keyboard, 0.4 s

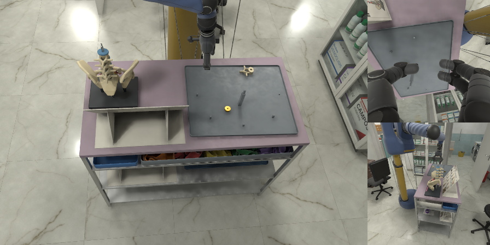R 182 1058 966, 16 98 9, 12 -11 99, 42, tips 0 -33 158, 15 31 160, -15 31 160. Base. Camera 2159, 5 86 51, 100 -6 0

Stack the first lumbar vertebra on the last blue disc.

> d80 f44 w29 k1 e1 j3
